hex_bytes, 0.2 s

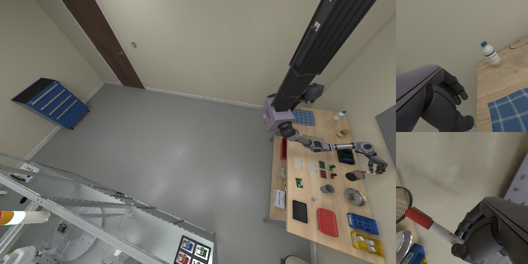R 1336 1256 286, -29 45 -84, 94 0 -33, 11, tips 15 31 125, 21 57 126, 5 57 125, -12 43 56, -28 40 51. L 1228 1333 1155, 31 95 0, -95 31 -2, 29, tips 15 -25 125, 22 -69 125, 5 -68 125, -13 -70 122, -33 -69 109. Base. Camera 1594, -9 85 52, 99 11 0

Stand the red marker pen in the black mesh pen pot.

8A182F89C7FD7FD7F2FFF800800800800800800800800800800800800800800800800800800800800800B1B800800800800800800800800800800800800800800800800800800
